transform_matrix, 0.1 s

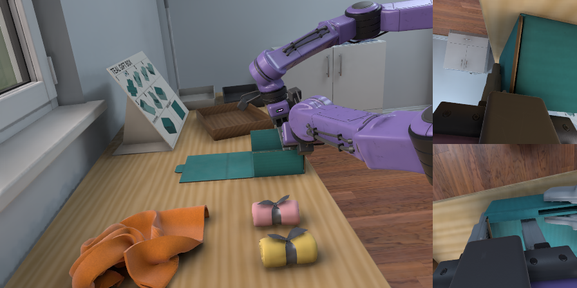R 546 -34 809, -17 -6 -98, -34 94 0, 46. L 507 22 825, 29 -76 -58, 94 33 3, 16. Base. Camera 364 884 1172, 36 -86 -35, -93 -35 -11
right matrix: -0.923 -0.343 -0.172 0.546 -0.337 0.939 -0.063 -0.034 0.184 0.000 -0.983 0.809; gripper: 0.046
left matrix: -0.175 0.942 0.285 0.507 0.558 0.334 -0.760 0.022 -0.811 0.026 -0.585 0.825; gripper: 0.016
base: 0.000 0.000 0.000

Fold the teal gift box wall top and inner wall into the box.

right matrix: -0.920 -0.348 -0.179 0.545 -0.342 0.938 -0.065 -0.035 0.190 0.001 -0.982 0.807
left matrix: -0.181 0.938 0.295 0.509 0.557 0.345 -0.755 0.023 -0.810 0.028 -0.585 0.825; gripper: 0.015
